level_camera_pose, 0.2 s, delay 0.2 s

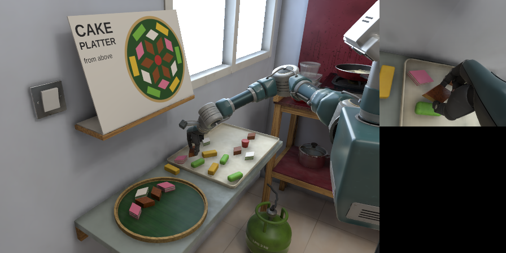R 20 596 1057, 0 100 0, -42 0 91, 17, tips 15 25 125, 15 70 125, 7 45 64, -10 42 58, -21 41 52. Base. Camera 666, 0 42 91, 100 -1 0
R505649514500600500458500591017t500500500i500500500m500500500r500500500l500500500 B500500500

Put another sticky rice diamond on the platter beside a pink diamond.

R495649492500600500458500591002t501507498i501493499r500499501
